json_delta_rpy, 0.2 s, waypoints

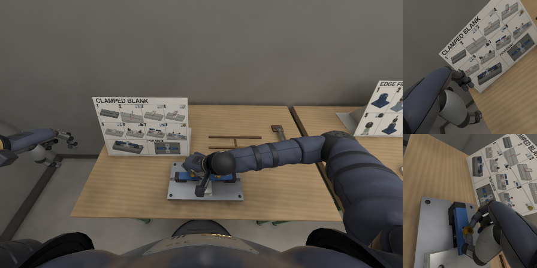R 353 30 90, -1 2 -100, 55 83 1, 5, tips 17 32 106, 18 60 109, 7 44 65, -10 42 57, -22 41 52. L 351 430 272, 0 0 -100, -98 18 0, 49, tips 15 -15 124, 24 -78 125, 6 -79 125, -10 -40 66, -21 -39 60. Base. Camera 124 -1 680, 59 -1 -80, -1 -100 0

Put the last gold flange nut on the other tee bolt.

{"right": {"position": {"x": 0.1, "y": 0.1, "z": -4.1}, "grip": 0.00, "thumb": {"thumb_x": -0.2, "thumb_y": 2.7, "thumb_z": -1.8}, "index": {"index_x": 0.5, "index_y": -5.4, "index_z": -2.7}, "middle": {"middle_x": 0.0, "middle_y": 0.2, "middle_z": 0.7}, "ring": {"ring_x": -0.2, "ring_y": 0.2, "ring_z": -0.1}, "little": {"little_x": 0.4, "little_y": 0.0, "little_z": -0.1}}, "left": {"position": {"x": 0.0, "y": -0.2, "z": 0.1}, "rotation": {"roll": 0.0, "pitch": 0.1, "yaw": -0.2}, "thumb": {"thumb_x": 0.1, "thumb_y": -0.1, "thumb_z": 0.0}, "index": {"index_x": -0.1, "index_y": 0.0, "index_z": -0.1}, "middle": {"middle_x": -0.1, "middle_y": 0.2, "middle_z": 0.0}, "ring": {"ring_x": 0.0, "ring_y": -0.1, "ring_z": -0.5}, "little": {"little_x": 0.2, "little_y": 0.2, "little_z": 0.2}}}
